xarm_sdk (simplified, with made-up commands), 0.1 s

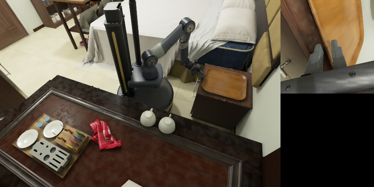R 551 67 30, 81 -30 -50, 47 -17 87, 18. Base. Camera 153 -998 996, -13 64 -75, 99 11 -8
arm.set_servo_cartesian([550.7, 67.2, 29.7, 119.9, 0.1, 69.6])
arm.set_gripper_position(141)
base.move(0.0, 0.0, 0.0)

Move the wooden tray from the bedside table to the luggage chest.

arm.set_servo_cartesian([563.6, 61.7, 24.7, 119.9, 0.1, 69.7])
base.move(-0.1, -0.1, 0.0)
